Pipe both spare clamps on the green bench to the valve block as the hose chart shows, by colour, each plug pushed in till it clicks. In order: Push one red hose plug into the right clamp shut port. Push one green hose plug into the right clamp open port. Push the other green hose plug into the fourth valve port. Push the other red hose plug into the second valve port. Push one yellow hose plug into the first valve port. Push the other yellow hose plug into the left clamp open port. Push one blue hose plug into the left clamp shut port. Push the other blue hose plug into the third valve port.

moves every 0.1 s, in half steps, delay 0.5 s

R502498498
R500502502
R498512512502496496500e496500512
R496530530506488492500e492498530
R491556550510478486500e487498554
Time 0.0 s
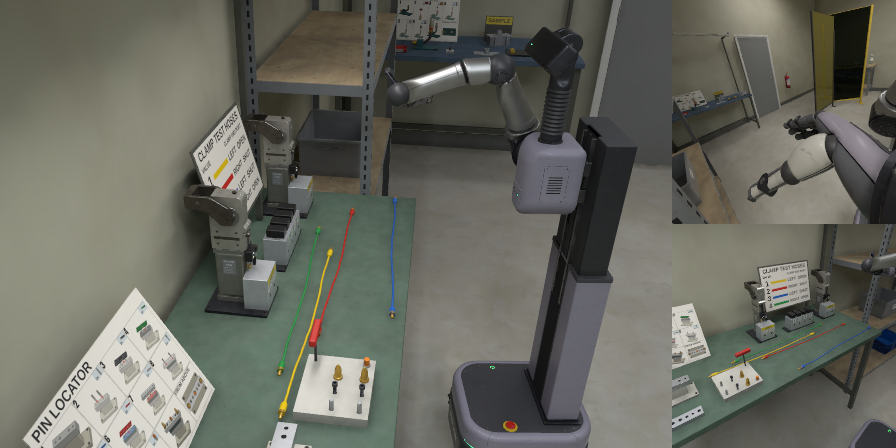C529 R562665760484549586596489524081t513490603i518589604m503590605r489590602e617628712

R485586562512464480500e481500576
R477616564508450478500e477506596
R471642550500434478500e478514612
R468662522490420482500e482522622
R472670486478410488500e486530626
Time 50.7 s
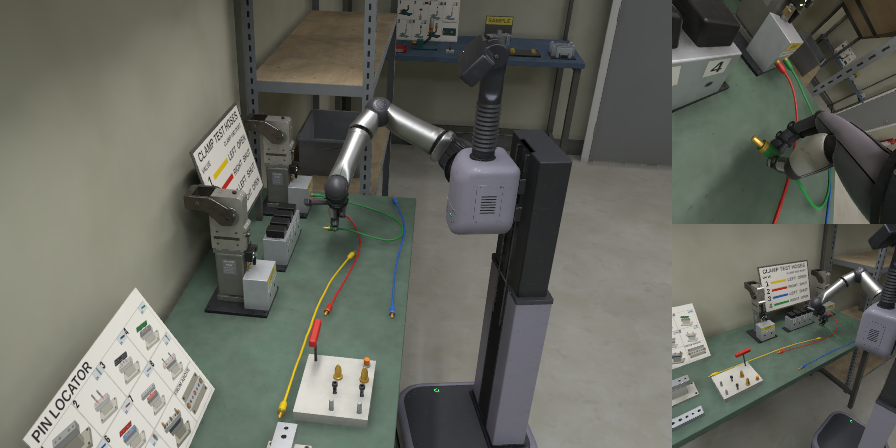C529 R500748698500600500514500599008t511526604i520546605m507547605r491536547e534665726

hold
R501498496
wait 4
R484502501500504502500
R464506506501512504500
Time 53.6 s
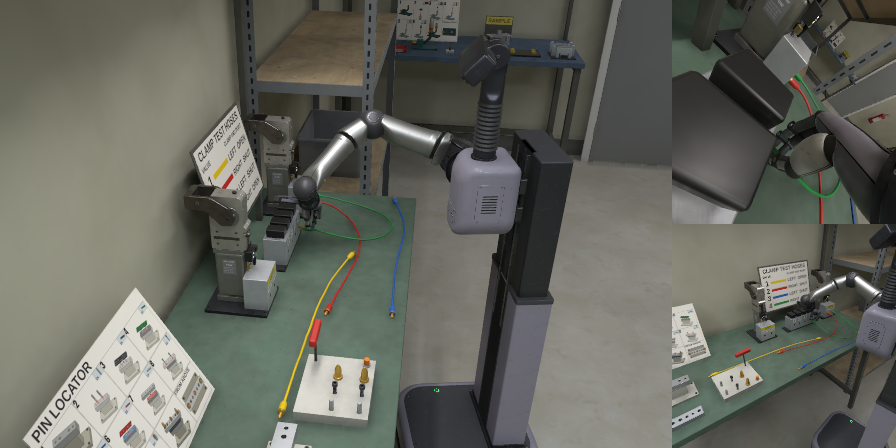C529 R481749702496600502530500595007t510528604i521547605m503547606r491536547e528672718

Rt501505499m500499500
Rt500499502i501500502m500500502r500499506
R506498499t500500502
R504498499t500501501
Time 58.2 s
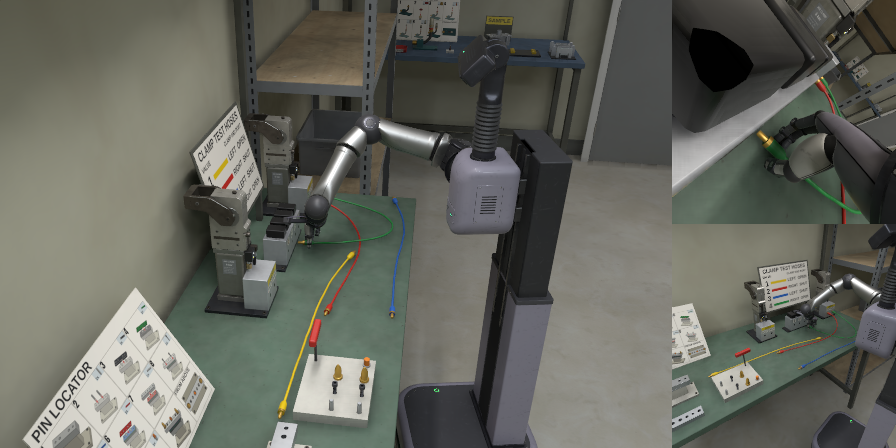C529 R481759693492600502501498600020t512522604i520554605m505555605r491534556e526674713

Rt500501500i499500500m500496501
Rt501505499i499497499m500499500
Rt501514496i499493498m500497498r500500498
Rt502522492i498489496m500494496
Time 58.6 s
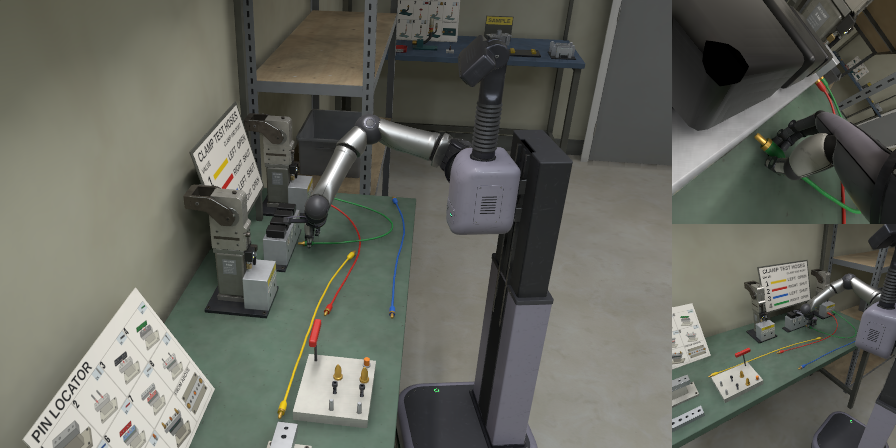C529 R481759692492600502501498600014t512524605i520550606m505551605r491534556e526674713

Rt502524491i498489496m499492495r500500497
Ri498488495m499490495
Rt503522492r500500498
Rr500500498
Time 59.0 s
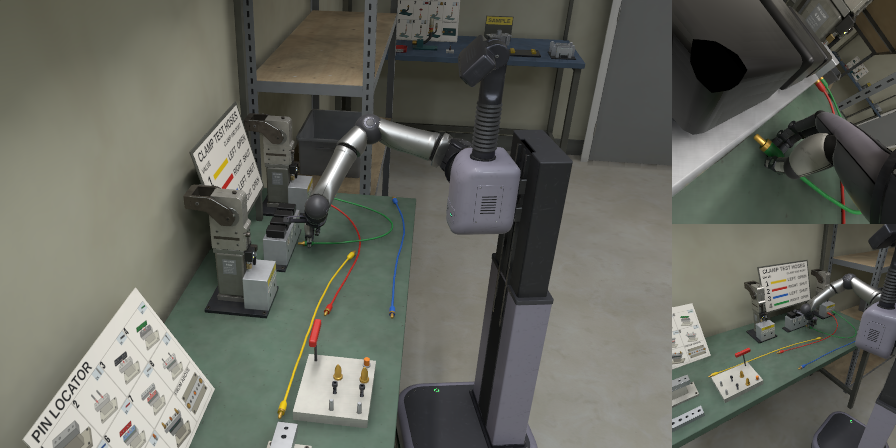C529 R481759693492600502501498600012t512525605i520548606m505549605r491534555e526674713

Rr500500498
hold
Rm500491496r500500498
hold
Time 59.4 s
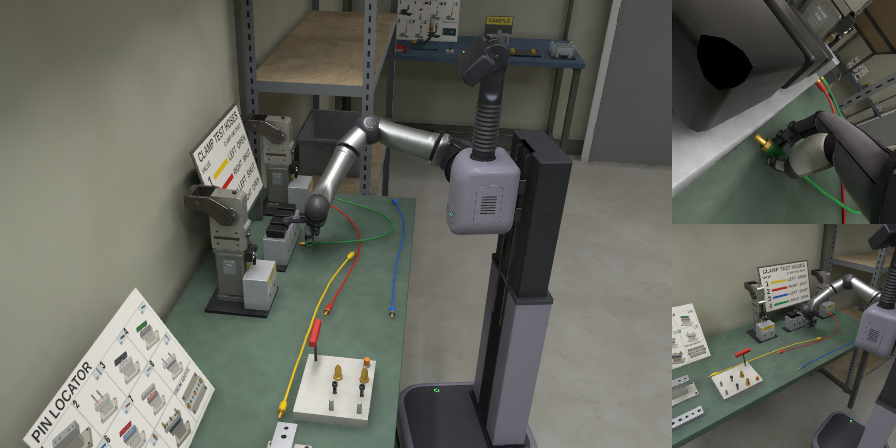C529 R481759693492600502501498600010t512526604i521548605m505549604r491534552e526674713

R504500499
R508484499r500501498
R518464499
R544440497500502498500
R573428499499506496500
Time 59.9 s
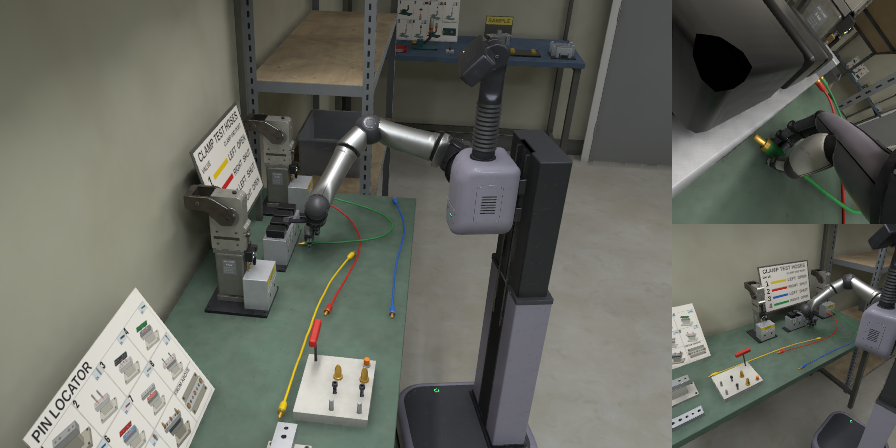C529 R481759693492600502501498600010t512526604i521548605m505549605r491534550e526674713

R597430509499514494500t504522492r500501499
R603444522496520490500
R580472530496522488500
R549498531496520488500
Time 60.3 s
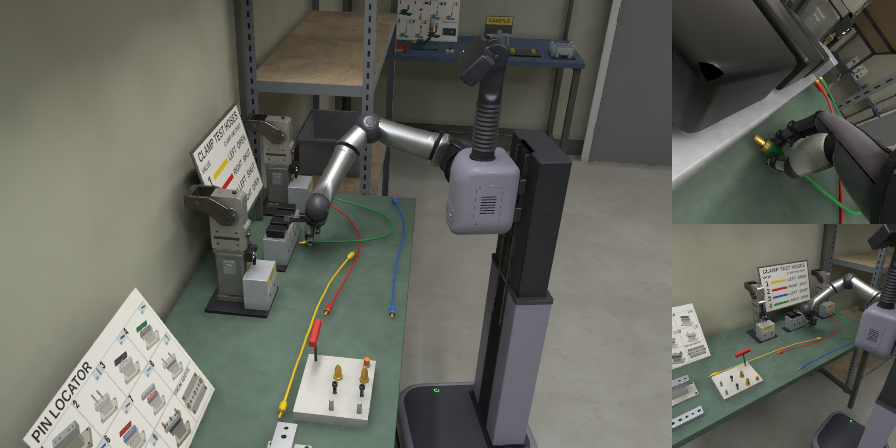C529 R483755693492600502501498600010t512526604i521548605m506549605r491535548e527671715

R522510523
R508510511499508494500
hold
R502500500
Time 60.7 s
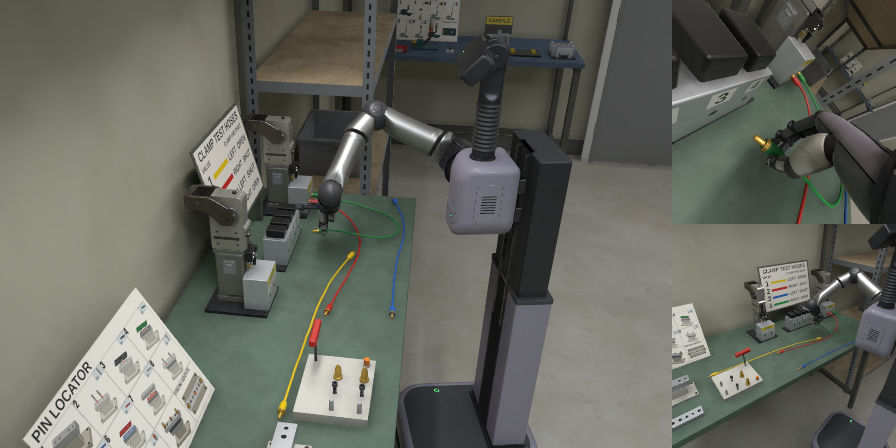C529 R496747694495600501508499600010t512526604i521548605m506549605r491536547e533663723

hold
hold
R484502501503504504500
R464506502503510508500t505522491i496488495
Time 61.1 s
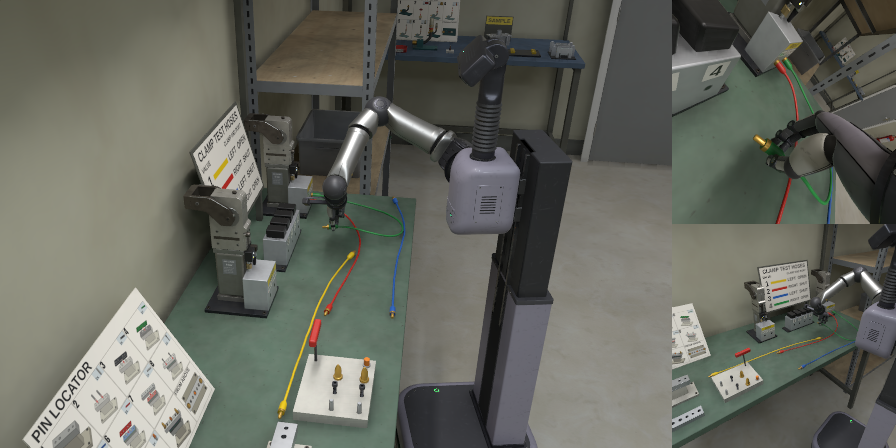C529 R500748698500600500515500599010t512526604i521548605m506549605r491536547e534664726

R442510503504518512500
R428510505503522516500
R428508507502518514500
R436504506502512510500
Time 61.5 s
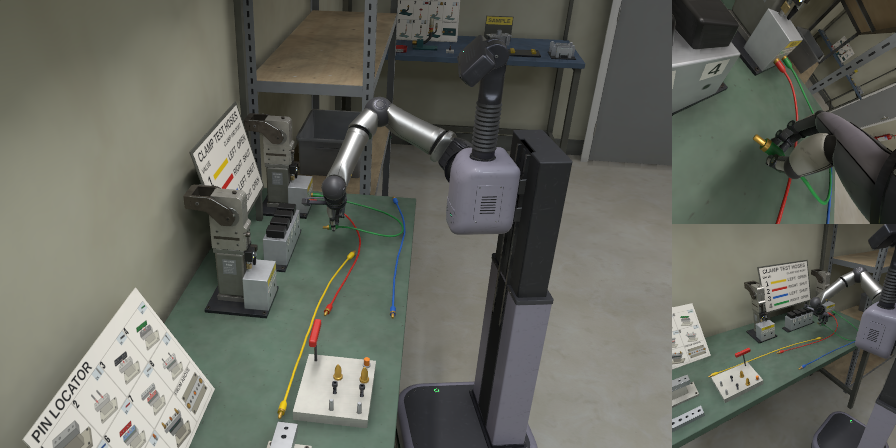C529 R500748698500600500516500599010t512526604i521548605m506549605r491536547e534665725

R450500506
R462498504
hold
hold
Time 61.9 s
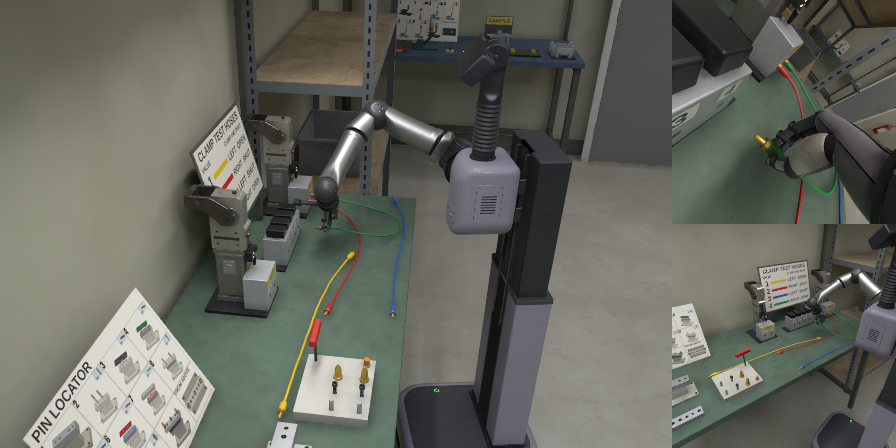C529 R489750699493600502526500597010t513526604i520548605m506549605r491536547e531667721

R498498498
hold
hold
R500498500
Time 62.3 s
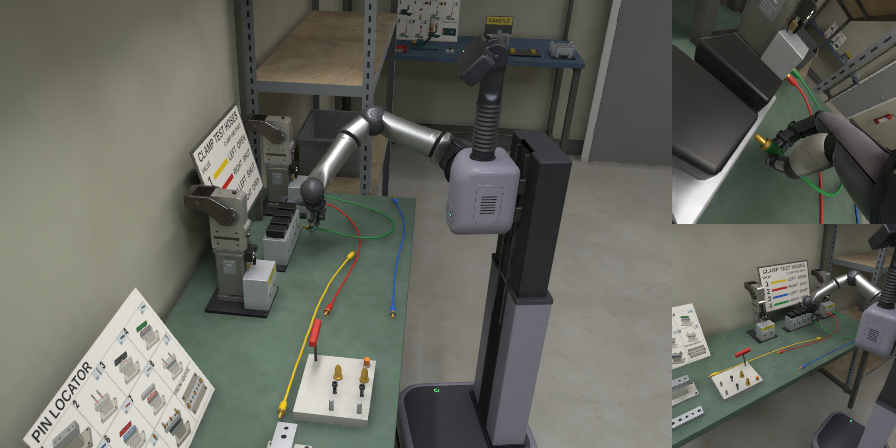C529 R482750700492600502528500596010t513526604i520548605m506549605r491536547e529669718

R498498500
R496498501
R496498501
R496498499
R494498499
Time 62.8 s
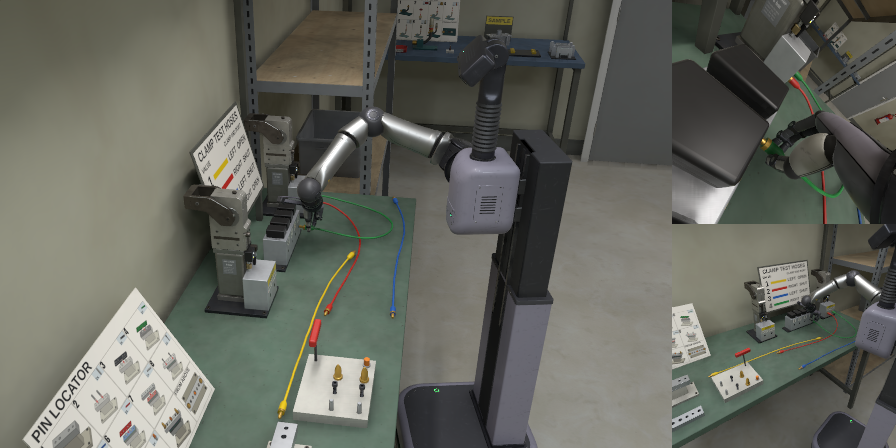C529 R481750700491600502528500596010t513526604i520548605m506549605r491536547e529670718

R492498499
R488498500t503522492
R486498500
R484498499
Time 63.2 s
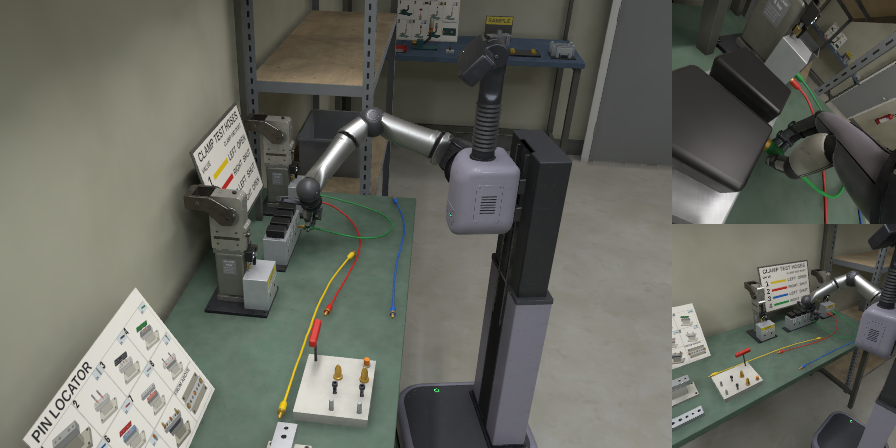C529 R481750701491600502528500596010t513526604i520548605m506549605r491536547e529670718

hold
R486496498
Rt507522492m499490495
hold
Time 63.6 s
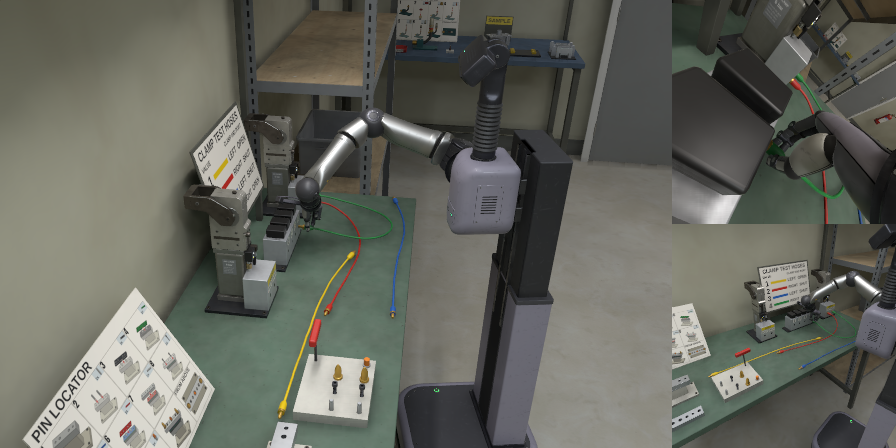C529 R480750701492600502528500596010t511526604i520548605m505550605r491536547e528670717

hold
R496498499
R506498497
R529496493
R555496489
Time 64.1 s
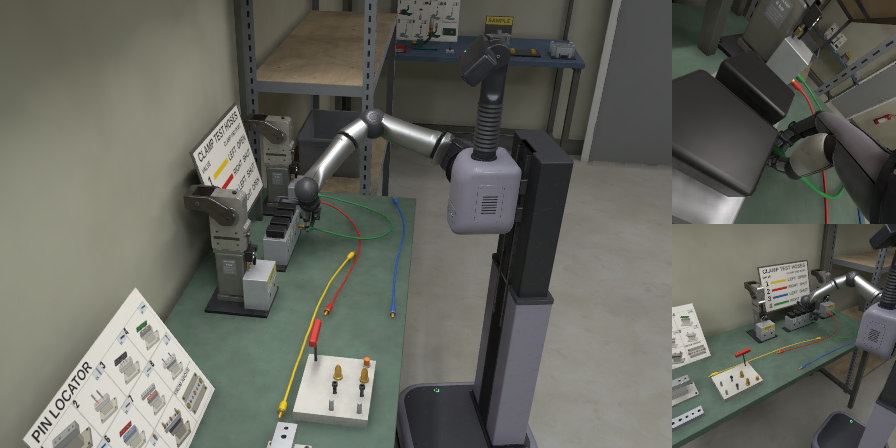C529 R480750701492600502528500596010t510526604i519548605m505549605r491536547e528671717

R583492487
R599488486
R593486487e524480535
R577488490
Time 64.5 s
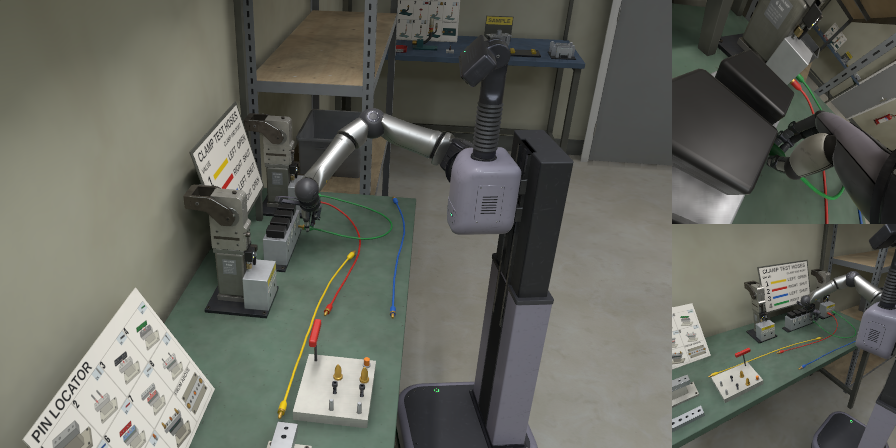C529 R480750701492600502528500596010t512526604i519548605m505549605r491536547e528670718

R550490494
R528494496
hold
hold
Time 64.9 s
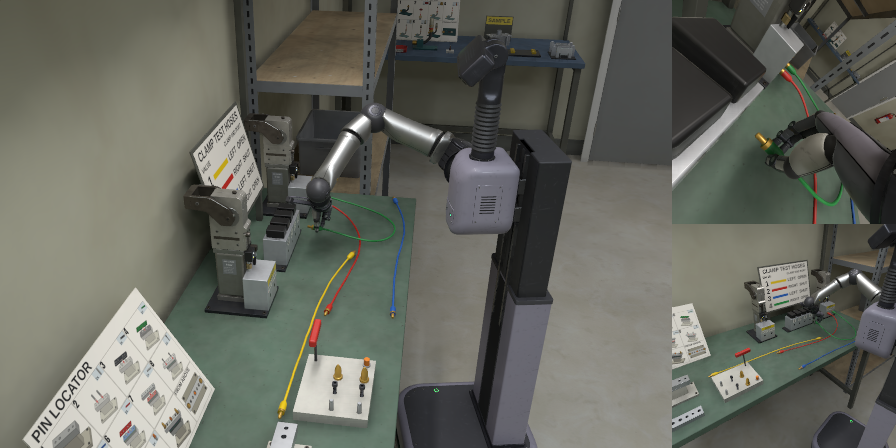C529 R492749699491600502528500596010t513526605i520548605m505548604r491536547e532666723

hold
hold
R482502501500496498500
R462506502499490496500t503522492m500492496
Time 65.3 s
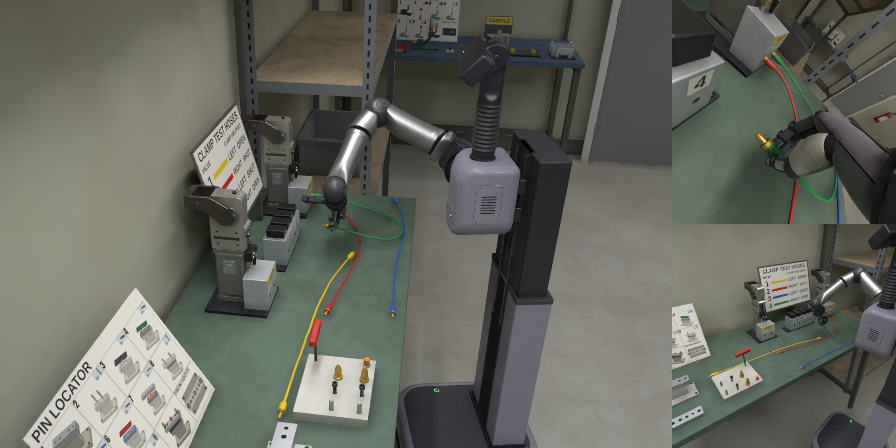C529 R500748698491600502528500596010t513526605i520548605m505548604r491536547e534665725

R438510506499482494500
R424510508499476494500
R427508510499478496500
R435502508
R448500506
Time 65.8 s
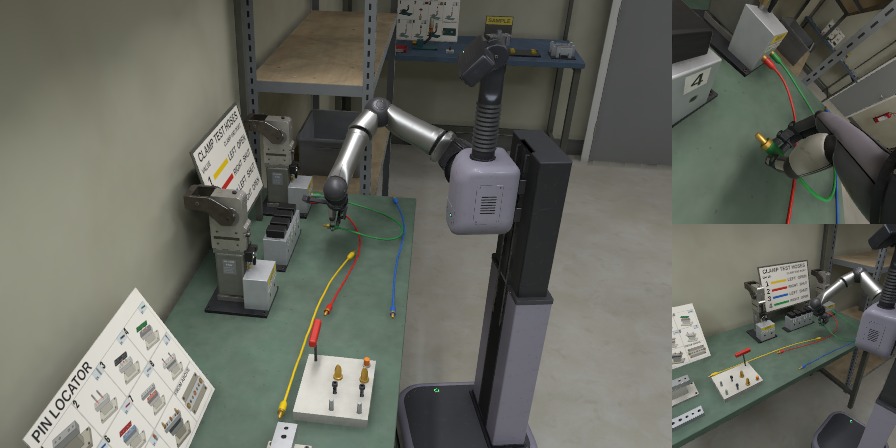C529 R499748698492600502527500596010t513526605i520548605m505548604r491536547e533665725

R462498504
R476498502
hold
hold
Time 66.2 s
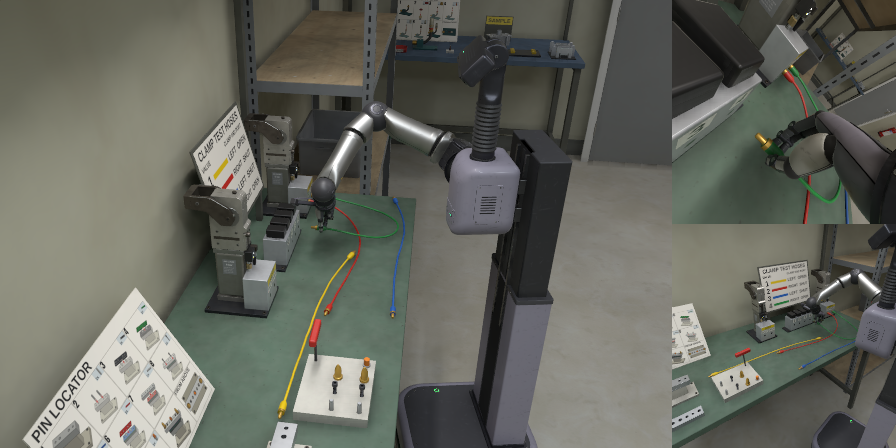C529 R487750700495600501516500599010t513526605i520548605m505549604r491536547e531668722

hold
R502498498
hold
hold
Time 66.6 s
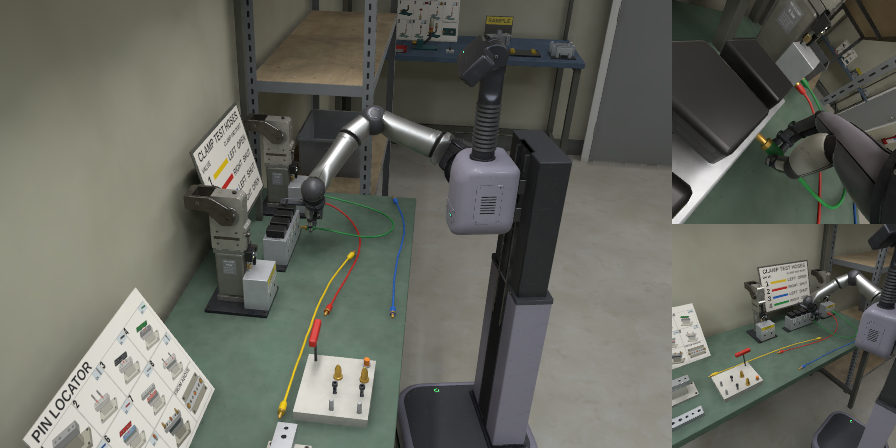C529 R482750701495600501515500599010t513526605i520548605m505549604r491536547e529669720

R500498498t502522492
hold
R498498498
R496498499
R494498499
R494498499
R492498499
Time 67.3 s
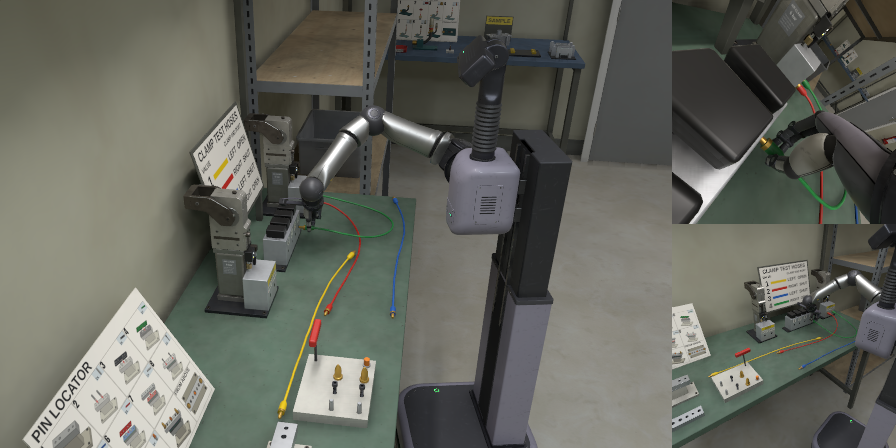C529 R481750701495600501515500599010t513526605i520548605m505549605r491536547e529669720

R490498500
R488498500
R486496498
hold
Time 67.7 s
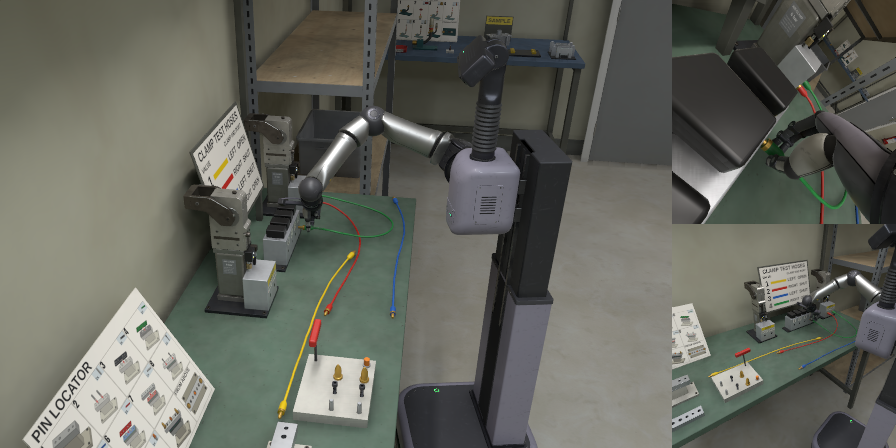C529 R480750701495600501515500599010t512526604i520548605m506549605r491536547e529670719

Rt507521492m499490495
hold
hold
R495500497
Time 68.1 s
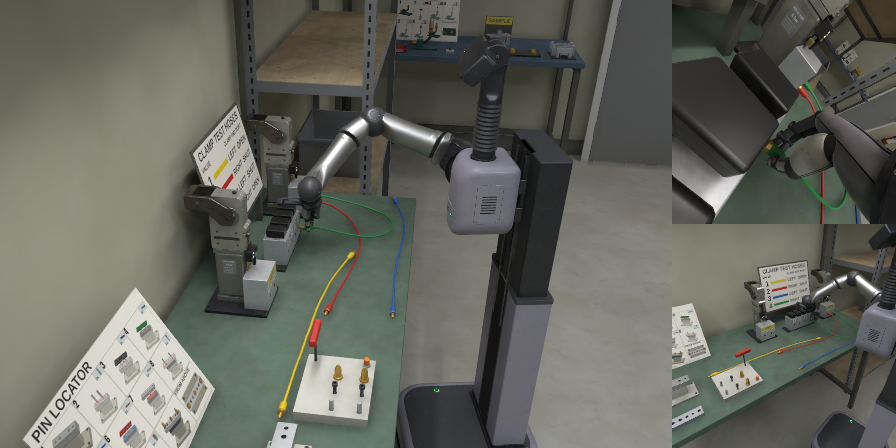C529 R480750701495600501515500599010t510526604i520548605m505550605r491536547e529670719

R505500495t508521492i498487495
R529498493
R555496489
R585492487
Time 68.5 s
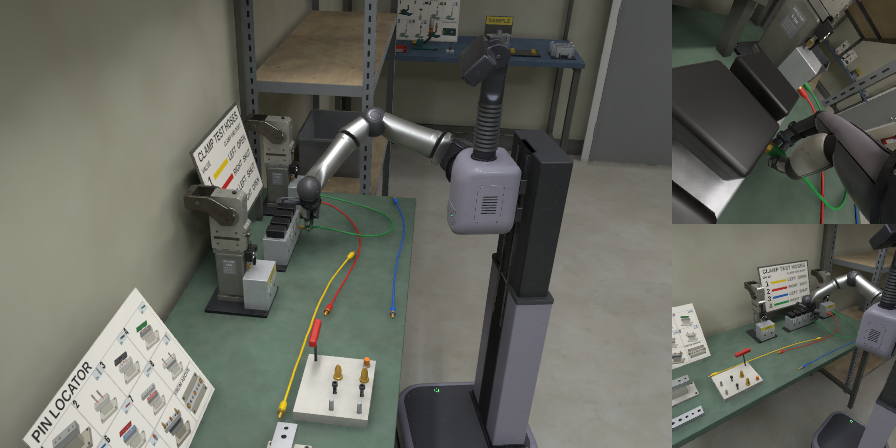C529 R480750701495600501515500599010t509527604i519548605m505550605r491536547e529670718

R601488486
R595486487
R577488490
R551492492
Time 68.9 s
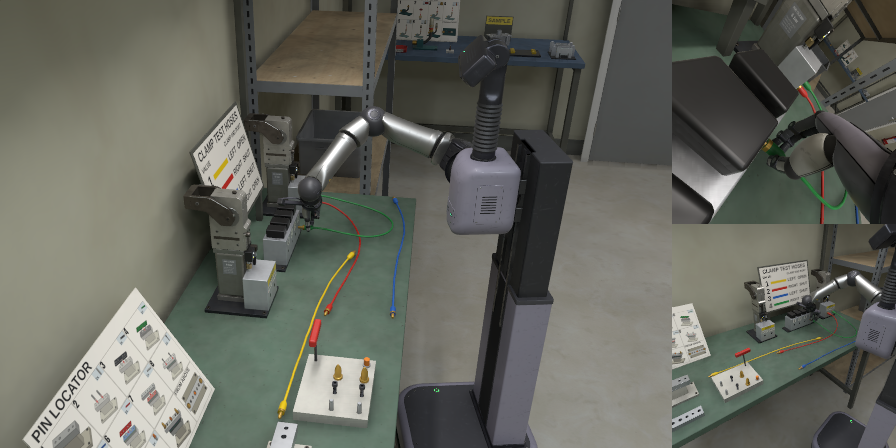C529 R482750700495600501515500599010t513526604i520549606m505549604r491536547e530669720

hold
hold
hold
hold
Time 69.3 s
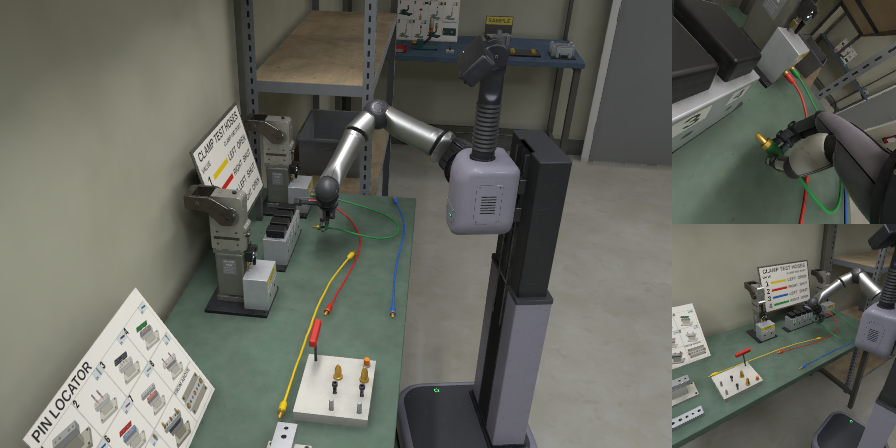C529 R495748699494600501514500599010t513526604i520549606m505549604r491536547e534664725

hold
R482502499t502522492i497486494m500492496
R462506502
R438508504500500502500
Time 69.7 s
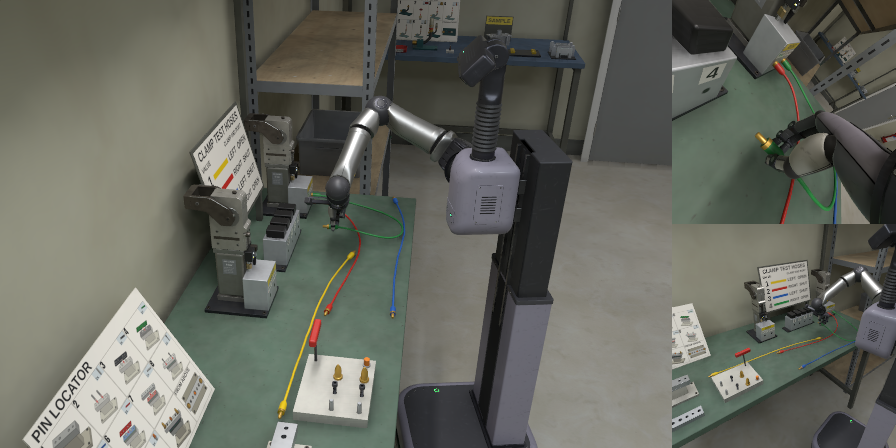C529 R500748698494600501515500599010t513526604i520549606m505549604r491536547e534664726

R426510506501500504500
R426506508
R436504508501500504500
R450500506
R462498504
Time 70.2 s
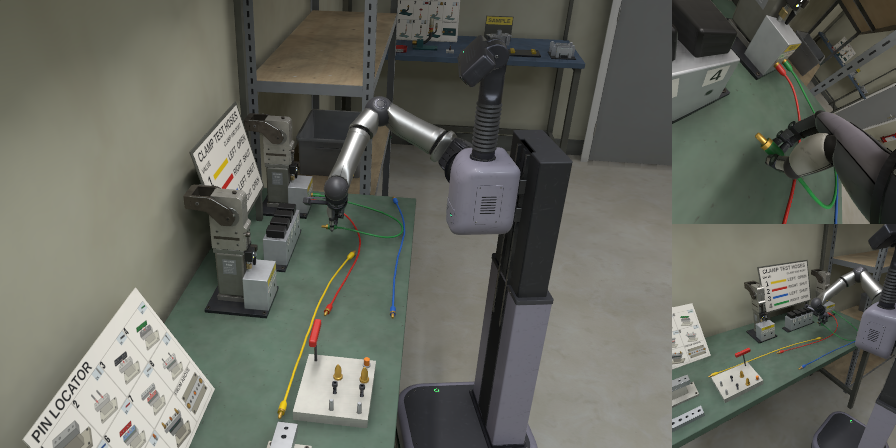C529 R497748698495600501515500599010t513526604i519548606m506549604r491536547e533665724

R476498502
hold
hold
hold
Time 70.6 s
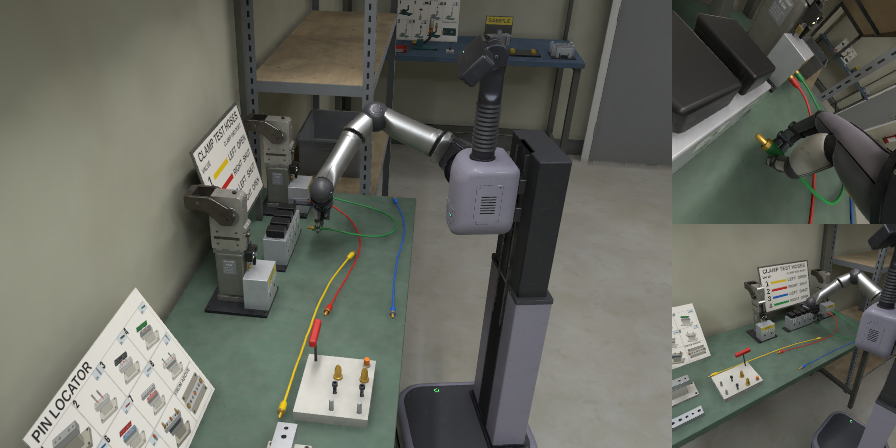C529 R485750700493600501515500599010t512526605i519548606m506549604r491536547e530668721

hold
R500496498
R500496500
R498496500
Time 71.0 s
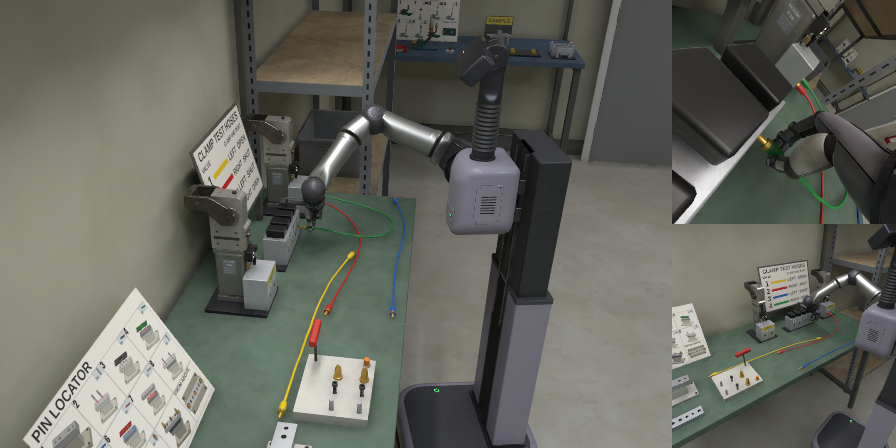C529 R481750700493600501515500599010t512526605i519548606m506549604r491536547e530669720

R496498501
R494498499
R494498499
R492498499
R490496500
R488496498
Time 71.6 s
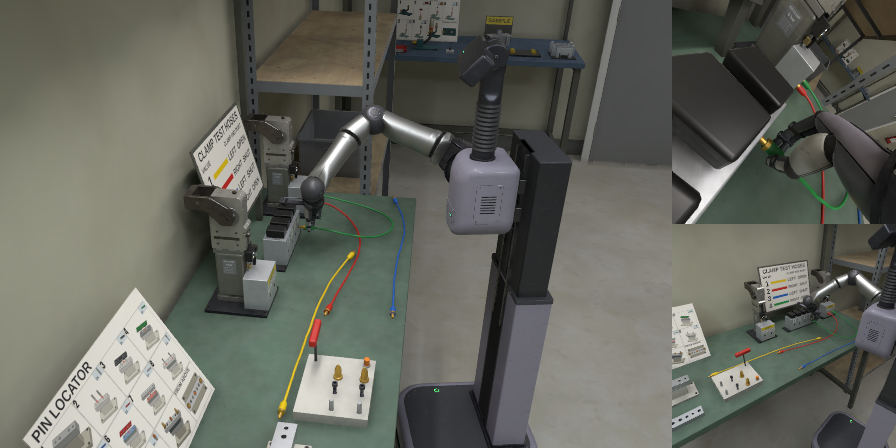C529 R481749701492600501515500599010t512526605i519548606m506549604r491536547e530669720

R486496498
hold
hold
Rt507522492
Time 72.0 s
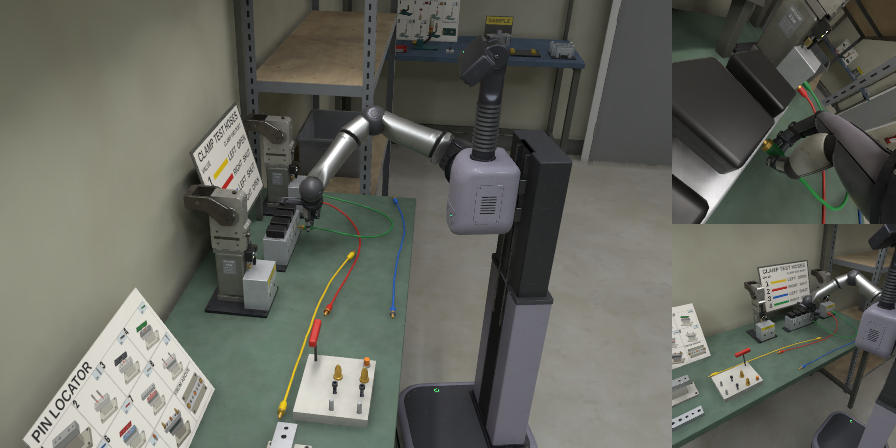C529 R480750701493600501515500599010t511526604i519548605m506549604r491536547e529669719

hold
hold
R495498497
R507500495
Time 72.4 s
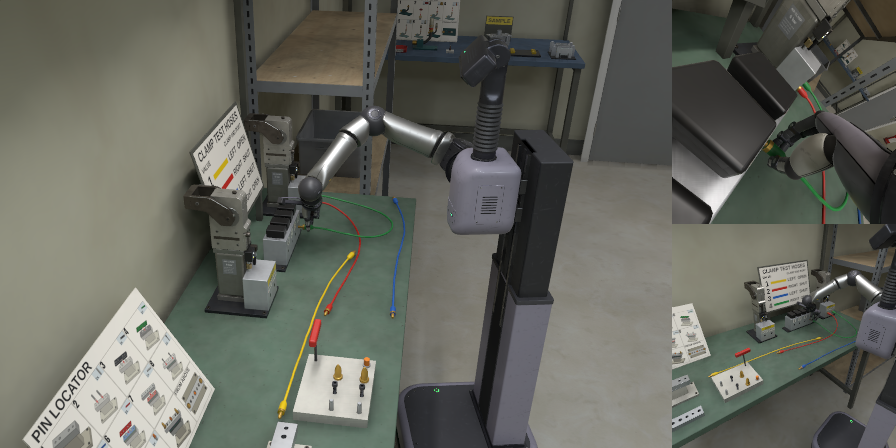C529 R480749701493600501515500599010t510526604i519548605m506549605r491536547e529669719

R529498491
R555496489
R585492487
R599488486e524478537
R595488487
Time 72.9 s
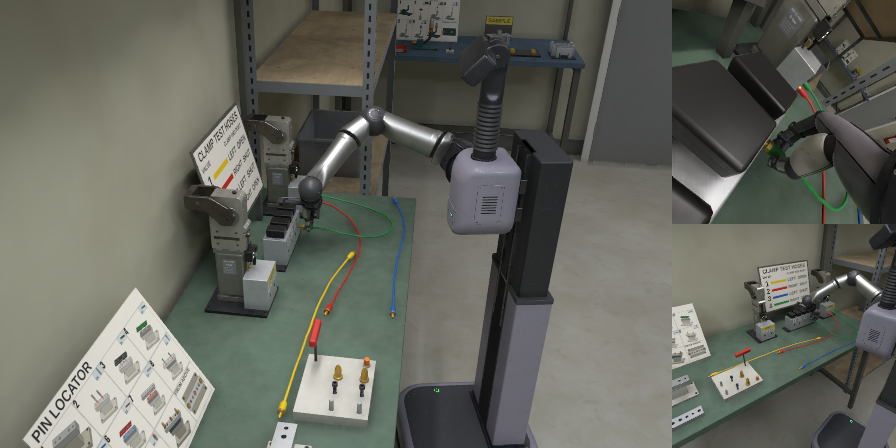C529 R480750701493600501515500599010t511526604i519548606m506549604r491536547e529669719

R577488490
R550492494
hold
hold
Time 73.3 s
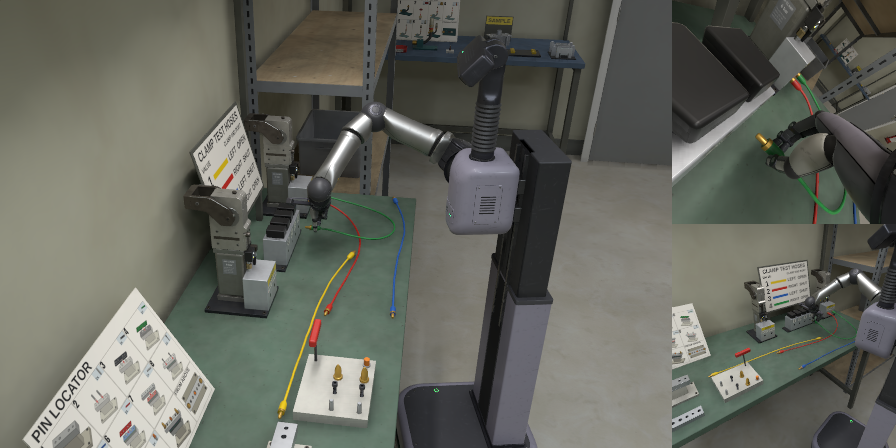C529 R490749699492600501515500599010t512526605i519548606m506549604r491536547e532666723

hold
hold
R484504499
R462508502500500498500
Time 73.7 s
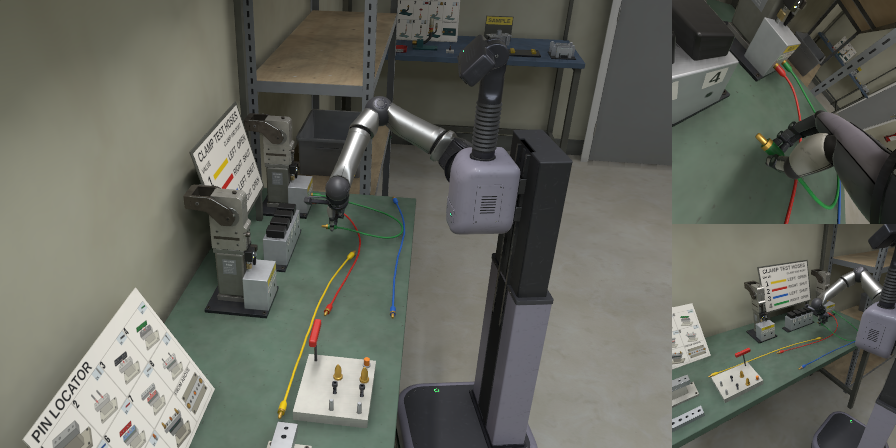C529 R500748698492600501515500599010t512526605i519548606m506549604r491536547e534664726

R438510506500502498500
R424510508
R424506508500502498500
R434504506
R448500506
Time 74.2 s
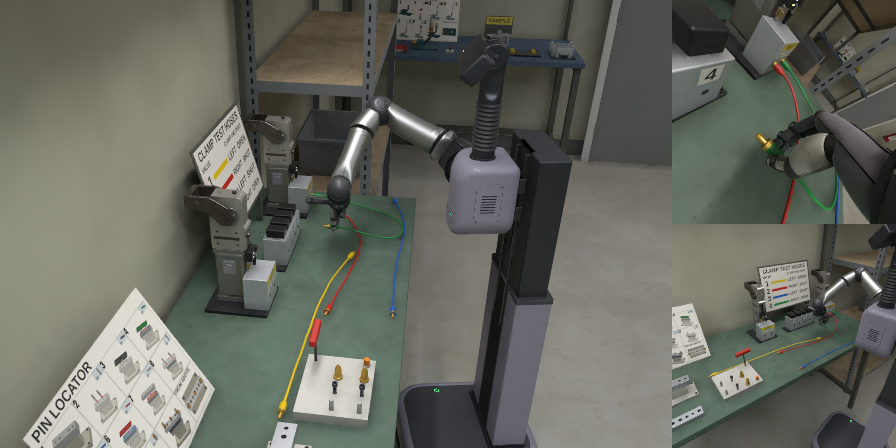C529 R499748698492600501515500599010t512526605i519548606m506549604r491536547e534664726

R462498504
R478498503
hold
R496498499
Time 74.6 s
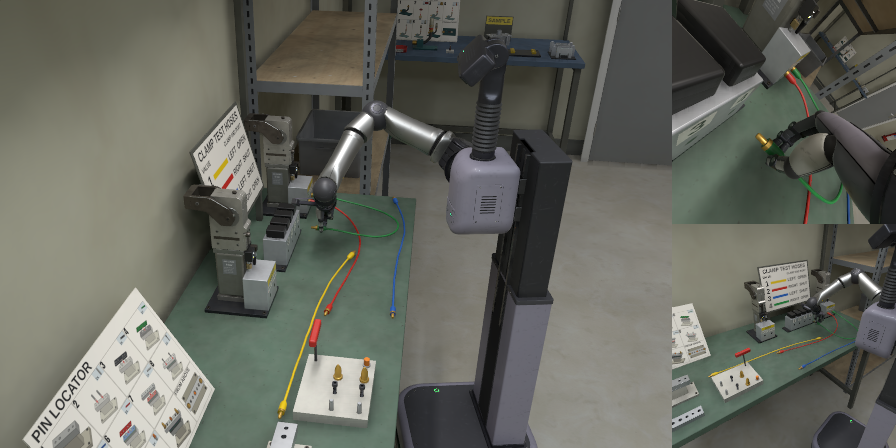C529 R488750700494600501516500599010t512526605i519548606m506549604r491536547e531668722

R500498498
hold
hold
R500498498
